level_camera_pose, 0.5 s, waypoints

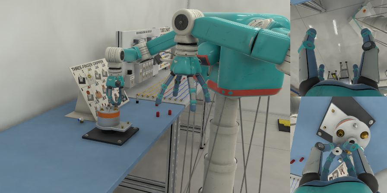R -121 392 1318, 2 100 0, -85 2 53, 17, tips 0 -16 122, 12 0 122, 0 14 122, -19 0 123. L 116 232 826, 0 100 0, -22 0 97, 126, tips 0 73 123, 73 0 123, 0 -73 123, -73 0 123. Base. Camera 536, 1 26 96, 100 -3 0
R470598580502600500415502553017t500500500i500500500m500500500r500500500 L529558457500600500478500597126t500500500i500500500m500500500r500500500 B500500500

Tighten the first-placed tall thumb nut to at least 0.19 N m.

R470598580503600500495500600000t500524485i471500477m500470477r534500475
